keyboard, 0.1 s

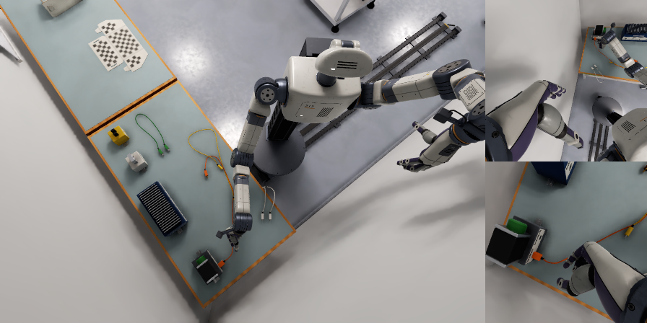R 27 1323 -83, 16 60 -78, -45 75 49, 12, tips 15 28 124, 15 66 125, 7 43 74, -10 40 66, -22 39 60. L 522 729 237, -7 87 48, 18 -46 87, 96, tips 15 12 123, 21 -106 124, 4 -106 125, -13 -107 122, -28 -104 102. Base. Camera 1450, 5 97 24, 100 -5 0

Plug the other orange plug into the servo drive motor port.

B -8 9 -1.5
